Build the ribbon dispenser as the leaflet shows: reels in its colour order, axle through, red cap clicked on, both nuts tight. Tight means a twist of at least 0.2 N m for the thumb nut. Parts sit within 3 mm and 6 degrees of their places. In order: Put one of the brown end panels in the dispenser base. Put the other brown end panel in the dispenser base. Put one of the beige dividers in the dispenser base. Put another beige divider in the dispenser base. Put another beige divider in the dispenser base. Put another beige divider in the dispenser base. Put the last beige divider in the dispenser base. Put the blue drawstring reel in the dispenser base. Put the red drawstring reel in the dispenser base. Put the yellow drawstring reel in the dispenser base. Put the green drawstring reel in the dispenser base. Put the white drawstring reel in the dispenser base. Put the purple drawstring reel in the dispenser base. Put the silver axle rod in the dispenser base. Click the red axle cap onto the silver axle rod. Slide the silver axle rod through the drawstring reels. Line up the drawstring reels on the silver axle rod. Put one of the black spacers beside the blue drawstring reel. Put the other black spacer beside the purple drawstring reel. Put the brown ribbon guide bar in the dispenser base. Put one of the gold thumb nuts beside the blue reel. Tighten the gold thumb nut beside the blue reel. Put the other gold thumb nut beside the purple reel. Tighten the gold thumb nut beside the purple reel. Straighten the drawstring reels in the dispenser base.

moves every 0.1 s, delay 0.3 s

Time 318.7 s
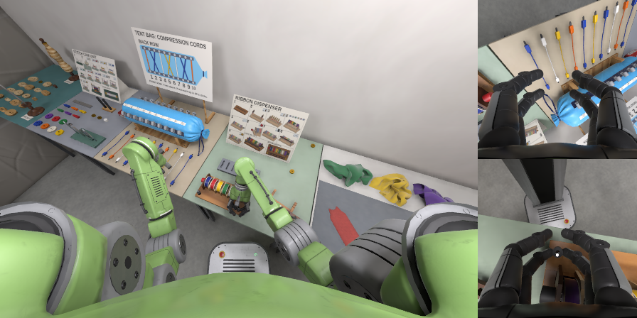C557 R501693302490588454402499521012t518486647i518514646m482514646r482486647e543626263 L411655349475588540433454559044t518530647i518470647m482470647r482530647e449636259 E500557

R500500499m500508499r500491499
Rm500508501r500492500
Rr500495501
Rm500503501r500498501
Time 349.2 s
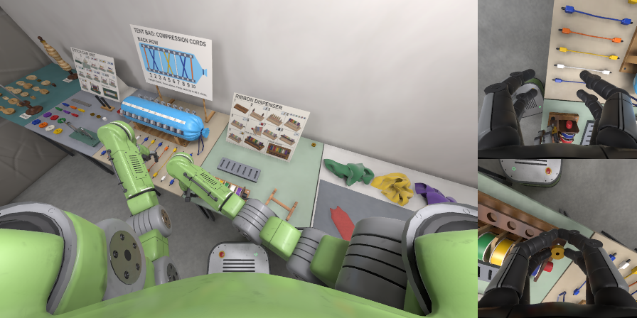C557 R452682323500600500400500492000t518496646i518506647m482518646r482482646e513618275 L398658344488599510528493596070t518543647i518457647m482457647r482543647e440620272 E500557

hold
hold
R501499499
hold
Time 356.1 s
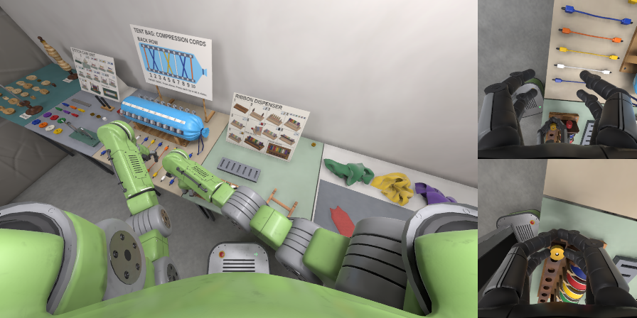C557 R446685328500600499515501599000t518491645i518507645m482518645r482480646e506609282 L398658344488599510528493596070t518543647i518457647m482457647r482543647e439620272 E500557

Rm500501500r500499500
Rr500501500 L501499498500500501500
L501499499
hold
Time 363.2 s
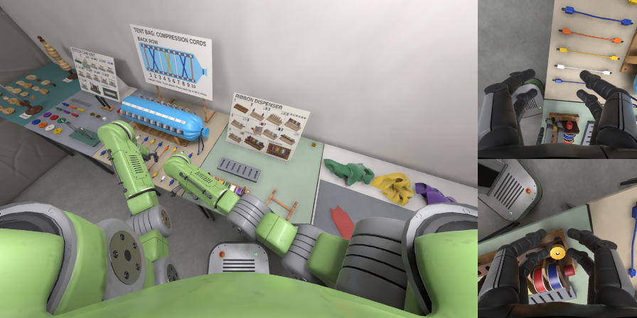C557 R449686323500600500425500566031t518476647i518523647m482524647r482476647e511614277 L398658344487599510528494596070t518543647i518457647m482457647r482543647e440620272 E500557

R508499502
R507499503m500497499
R504499505
R495499509m500499500
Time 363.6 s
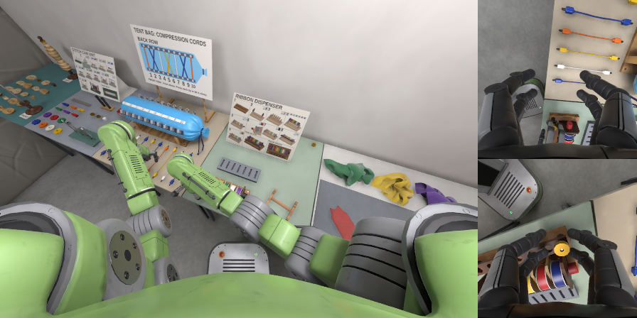C557 R451686324500600500425500566031t518476647i518523647m482526647r482476647e512615277 L398658344487599510528494596070t518543647i518457647m482457647r482543647e440620272 E500557

R488499511
R488499506
R492500498
R496499493
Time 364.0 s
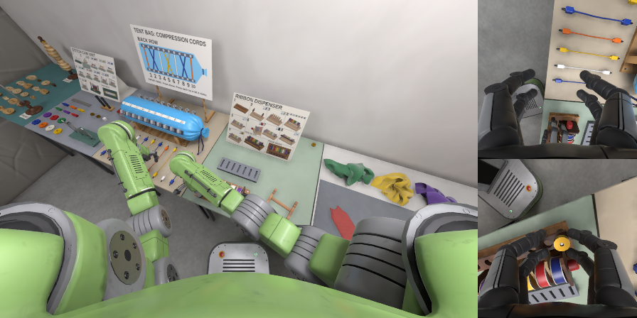C557 R451685328500600500425500566031t518476647i518523647m482524646r482476647e509613280 L398658344487599510528494596070t518543647i518457647m482457647r482543647e439620272 E500557

R498499490
R497499490
R495499491r500503499
R493499493
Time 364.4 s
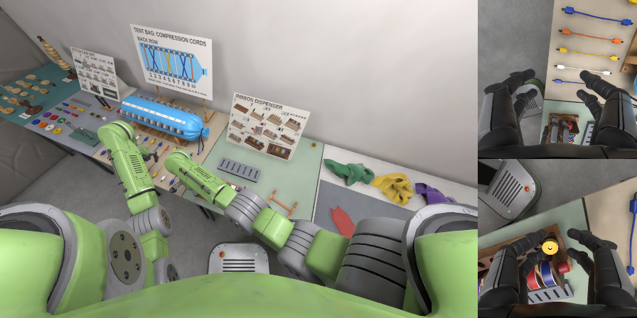C557 R448686327500600500425501566031t518476647i518523647m482524647r482474647e508613279 L398658343487599510528494596070t518543647i518457647m482457647r482543647e440620272 E500557

R492499494r500504499
R492499496
R492498497r500506499
R493498496r500507498
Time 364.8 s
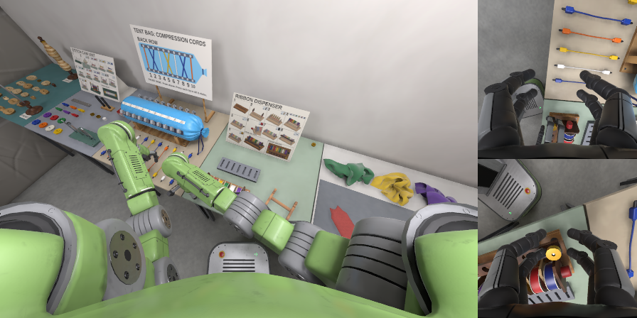C557 R446686325500600500425500566031t518476647i518523647m482524647r482473647e507612279 L397658344487599510528494596070t518543647i518457647m482457647r482543647e439620272 E500557

R495498493
R502498491r500506498
R510499489r500501500
R514500489r500498501
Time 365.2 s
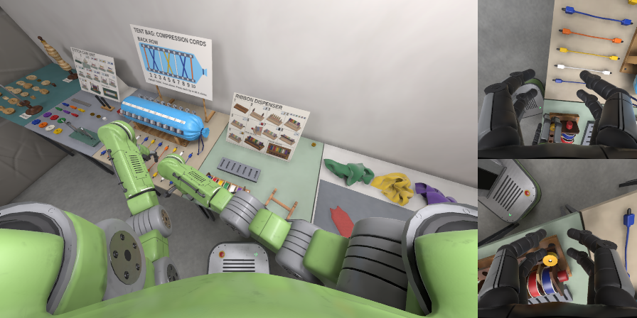C557 R443686323500600500425501566031t518476647i518523647m482524647r482474647e505611279 L398658344487599510528494596070t518543647i518457647m482457647r482543647e440620272 E500557

R513500490r500497501
R511500496
R508499502
R505499506
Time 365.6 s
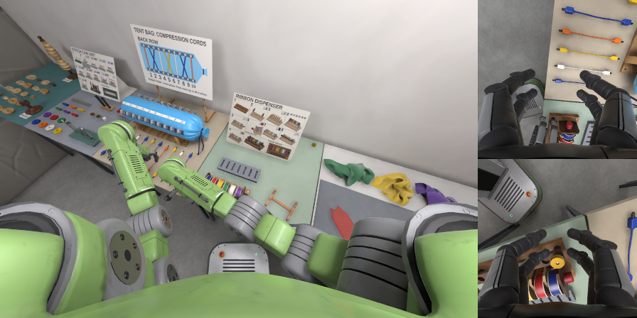C557 R446685319500600500425500566031t518476647i518523647m482524647r482478646e510614275 L398658344488599510528494596070t518543647i518457647m482457647r482543647e440620272 E500557

R503500508
R503500509
R504500508
R502499507
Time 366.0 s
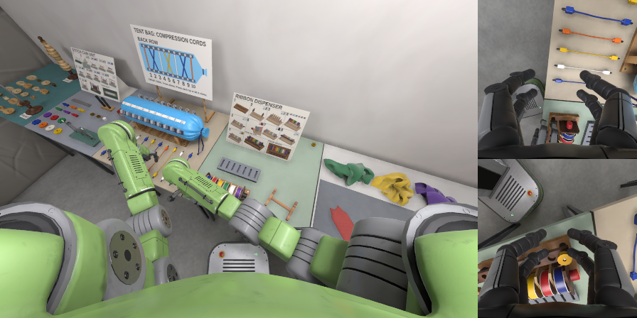C557 R448685320500600500425500566031t518476647i518523647m482524647r482477646e511615275 L398658344487599510528494596070t518543647i518457647m482457647r482543647e440620272 E500557

R499499505m500499499
hold
hold
hold
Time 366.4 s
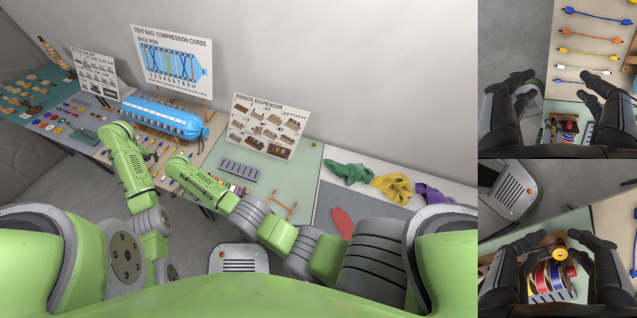C557 R448686323500600499425500566031t518476647i518523647m482524647r482477646e509613278 L398658344487599510528494596070t518543647i518457647m482457647r482543647e440620272 E500557

hold
R505500497
R508500496
R508500497
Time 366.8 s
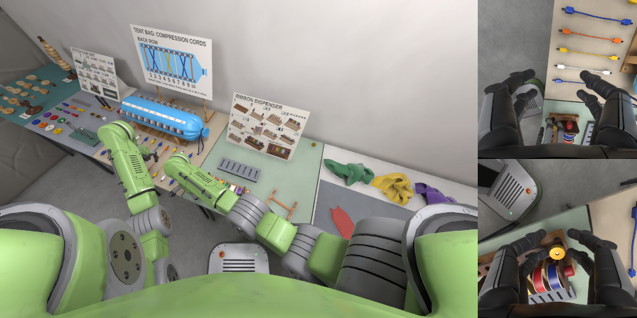C557 R448686324500600500425500566031t518476647i518523647m482524646r482477646e509613278 L398658344487599510528494596070t518543647i518457647m482457647r482543647e440620272 E500557

R507500500
R507500501m500497500
R507500502
R507500504500500500500m500495500
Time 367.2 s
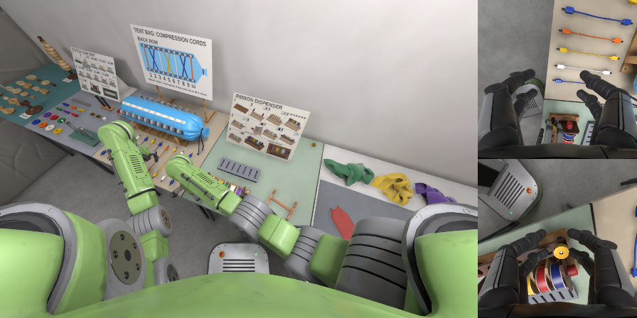C557 R450686323500600500425500566031t518476647i518523647m482527647r482477646e512615276 L398658344487599510528494596070t518543647i518457647m482457647r482543647e440620272 E500557

R505499506m500494500
R497499510
R489498511m500500499
R488498506m500501500
